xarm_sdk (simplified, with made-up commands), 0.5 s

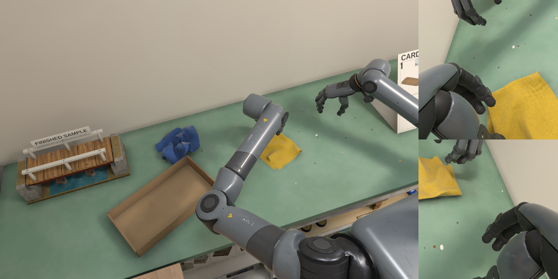R 612 -235 95, 0 0 -100, 70 71 0, 50, tips 17 14 124, 27 80 125, 6 80 125, -16 80 121. L 608 14 85, -3 9 -100, -44 89 9, 39, tips 17 -19 124, 26 -74 125, 6 -75 125, -15 -75 121. Camera -50 464 1027, 60 -19 -77, -38 -92 -7
right.set_servo_cartesian([611.6, -235.2, 95.2, -179.8, 0.0, 135.2])
right.set_gripper_position(440)
right.move_thumb(17.0, 13.6, 123.6)
right.move_index(26.5, 79.8, 124.6)
right.move_middle(5.6, 79.7, 125.1)
right.move_ring(-15.6, 80.3, 120.9)
left.set_servo_cartesian([607.6, 14.4, 84.9, 174.6, 0.5, -153.7])
left.set_gripper_position(347)
left.move_thumb(17.0, -18.8, 123.9)
left.move_index(26.0, -74.4, 125.1)
left.move_middle(5.6, -74.7, 124.9)
left.move_ring(-15.1, -75.5, 121.2)

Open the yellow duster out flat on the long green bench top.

right.set_servo_cartesian([611.6, -235.3, 95.2, -179.8, 0.1, 135.2])
right.move_thumb(16.9, 13.0, 123.6)
right.move_index(26.7, 80.3, 125.1)
right.move_middle(5.6, 80.3, 124.5)
right.move_ring(-15.9, 80.1, 120.9)
left.set_servo_cartesian([621.7, 70.6, 95.3, 177.2, 0.2, -146.9])
left.set_gripper_position(344)
left.move_thumb(17.1, -19.1, 123.6)
left.move_index(26.0, -74.3, 124.8)
left.move_middle(5.6, -74.6, 125.0)
left.move_ring(-15.4, -75.6, 121.2)
